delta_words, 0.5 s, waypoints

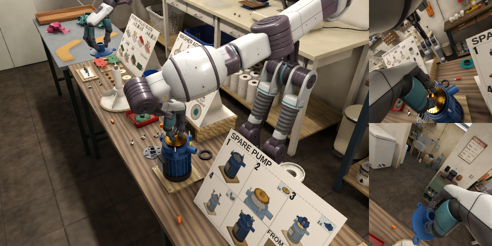R -381 521 1306, -6 100 -4, -80 -7 -59, 23, tips 21 37 153, 34 80 155, 8 80 154. L -47 672 860, 4 100 6, -55 7 -83, 10, tips 21 -39 153, 34 -68 155, 9 -71 155. Base. Camera 879, -1 59 81, 100 2 0

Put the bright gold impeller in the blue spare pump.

R right 1 up 1 away 1 close 15t503527491i497483494m500488495 L right 1 down 18 close 10t501482495i497510496m499509496 B500500500
